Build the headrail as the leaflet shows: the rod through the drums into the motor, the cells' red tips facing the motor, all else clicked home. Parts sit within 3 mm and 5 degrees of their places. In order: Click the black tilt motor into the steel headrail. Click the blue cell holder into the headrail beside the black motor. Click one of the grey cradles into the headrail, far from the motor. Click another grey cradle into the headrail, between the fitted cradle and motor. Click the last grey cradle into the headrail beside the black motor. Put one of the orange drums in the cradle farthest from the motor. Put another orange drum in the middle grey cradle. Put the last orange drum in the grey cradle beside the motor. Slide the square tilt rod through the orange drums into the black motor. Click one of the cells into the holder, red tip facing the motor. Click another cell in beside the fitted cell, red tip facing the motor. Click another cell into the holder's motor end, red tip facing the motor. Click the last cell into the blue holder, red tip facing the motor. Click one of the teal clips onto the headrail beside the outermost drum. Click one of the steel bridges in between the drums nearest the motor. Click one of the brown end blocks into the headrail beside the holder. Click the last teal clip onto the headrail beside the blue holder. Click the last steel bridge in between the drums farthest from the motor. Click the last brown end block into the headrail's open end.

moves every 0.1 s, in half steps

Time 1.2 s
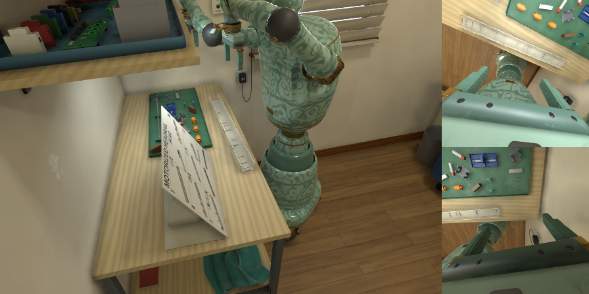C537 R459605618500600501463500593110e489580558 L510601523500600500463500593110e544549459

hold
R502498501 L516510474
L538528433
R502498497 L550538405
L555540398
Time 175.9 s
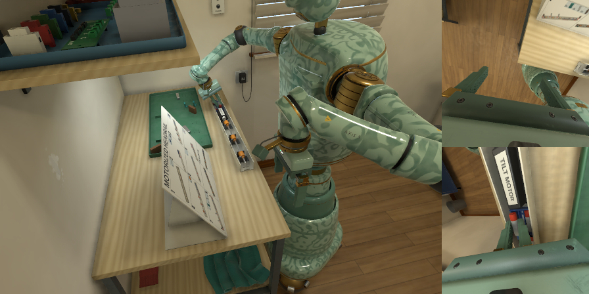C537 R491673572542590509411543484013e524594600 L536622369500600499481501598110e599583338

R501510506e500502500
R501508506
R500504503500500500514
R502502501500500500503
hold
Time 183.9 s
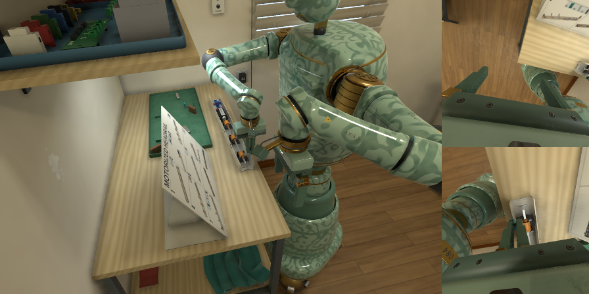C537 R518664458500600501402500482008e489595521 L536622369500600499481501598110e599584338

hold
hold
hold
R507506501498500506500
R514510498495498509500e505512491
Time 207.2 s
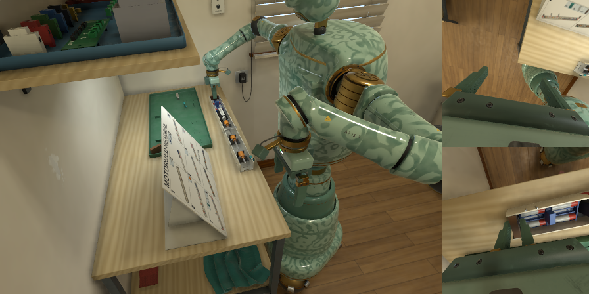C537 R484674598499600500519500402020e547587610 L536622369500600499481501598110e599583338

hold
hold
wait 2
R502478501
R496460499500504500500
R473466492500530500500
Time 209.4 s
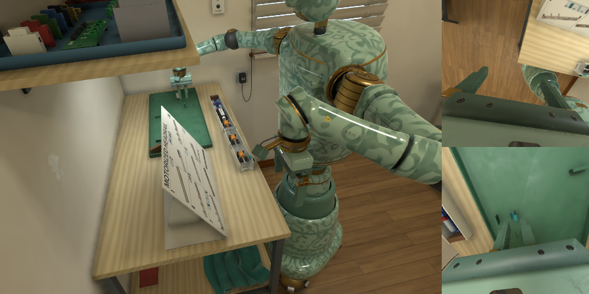C537 R443665585499600501401499484023e513595592 L536622369500600499481501598110e599583338

R500518500
R501536498499500502500
R501540498
R501534498
R500520500
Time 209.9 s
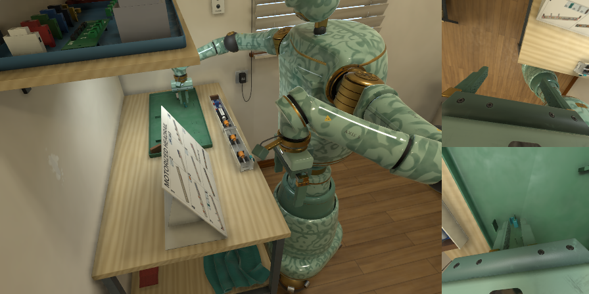C537 R443673584499600500401499484023e512599590 L536622369500600499481501598110e599583338

R500508500
hold
hold
R502498501500500500477
hold
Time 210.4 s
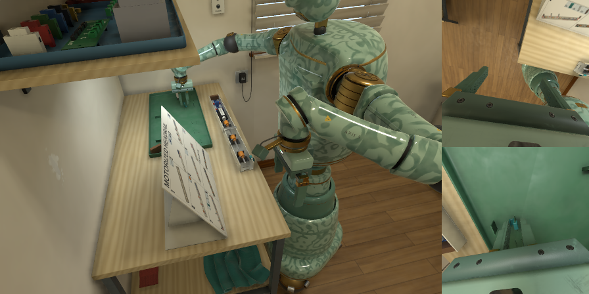C537 R443674585499600500401499484014e512599590 L536622369500600499481501598110e599583338

hold
hold
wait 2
R504460501
R517424504
R558438511
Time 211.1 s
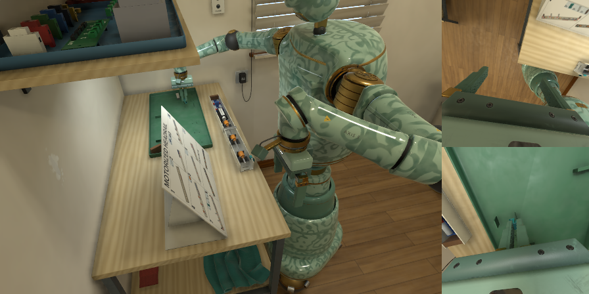C537 R444666585498600500401498484008e515596593 L535622369500600499481501598110e599583338

R598472515501498498500
R622494518
R627502517498498496500
R627504517498498496500
R623504516
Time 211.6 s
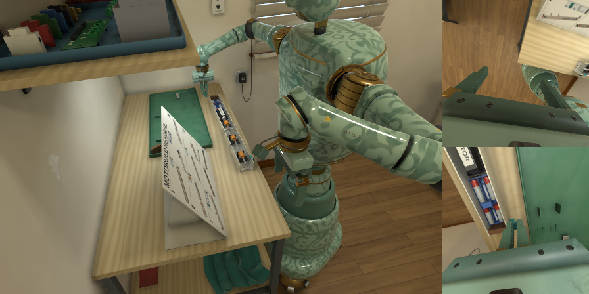C537 R474663589498600501402499482008e541588609 L536622369500600499481501598110e599583338

R607504514500498497500
R581504511e566484514
R545502505
R514500501500500497500
hold
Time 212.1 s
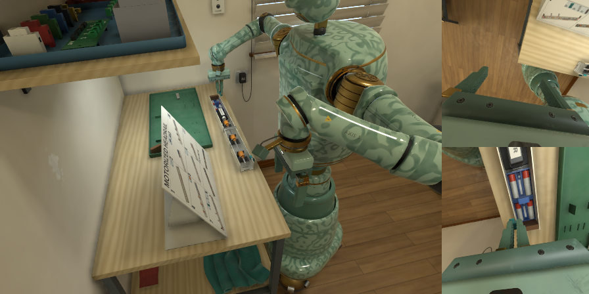C537 R492664591500600501402500481008e555584612 L536622369500600499481501598110e599584338

hold
R503502500499500504500
R504506501497500508500
R504512501498500506500
R502514501
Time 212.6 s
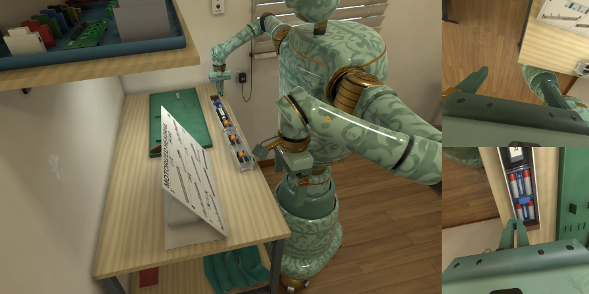C537 R492666591497600500402497481008e557584612 L536622369500600499481501598110e599584338

R498514499
R496512499
hold
R502502501
hold
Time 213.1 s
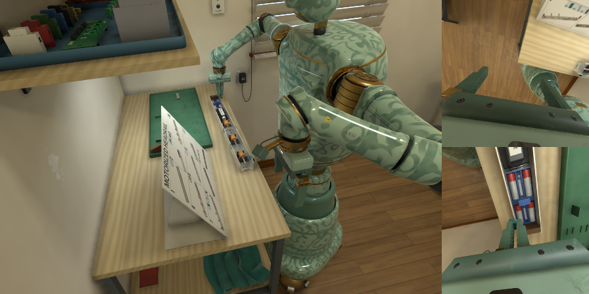C537 R492668591497600500402497481008e555584612 L536622369500600499481501598110e599584338

hold
R500510500
R500518500
R502514501
R502506501
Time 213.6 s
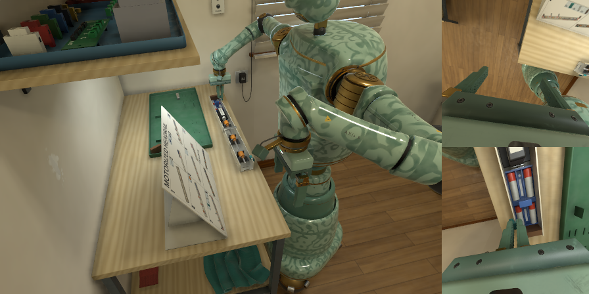C537 R492671591496600500402497481008e554584612 L536622369500600499481501598110e599584338

R502508501501500496500
R502510501502500491500
R502508501
hold
hold
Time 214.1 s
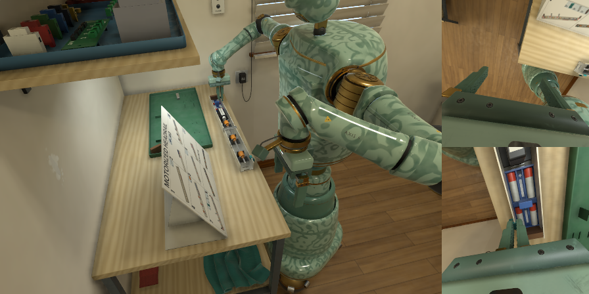C537 R492672591500600501402500481008e552585612 L536622369500600499481501598110e599584338

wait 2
R502500501500500500515
R502500501500500500507
hold
R500498500
hold
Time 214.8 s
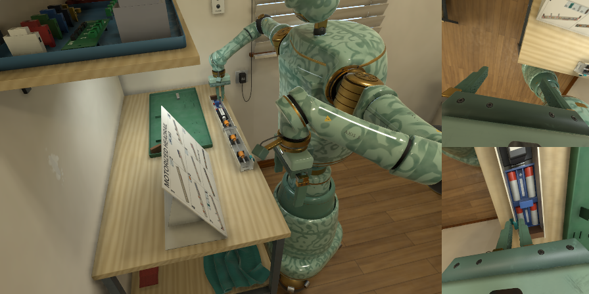C537 R492672591500600501402500481015e552585612 L536622369500600499481501598110e599584338

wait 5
R498500499
hold
hold
hold
R500484500
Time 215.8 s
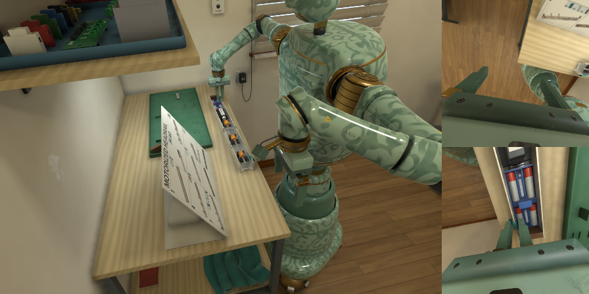C537 R492672591500600501402500481015e552585612 L536622369500600499481501598110e599584338

R495470506500500500505
R473472534500504500500
R445482566500510500508
R427490582500512500500
R421494586500512500505
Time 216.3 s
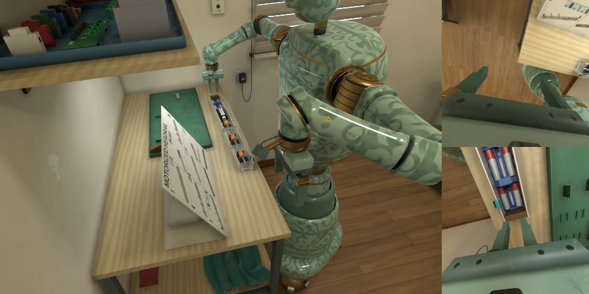C537 R482666603500600500401500487025e548586611 L536622369500600499481501598110e599584338

R423494587502514501500
R426494584502514504500e432516479
R440496569500510503500
R455496553502508501500
R478500528
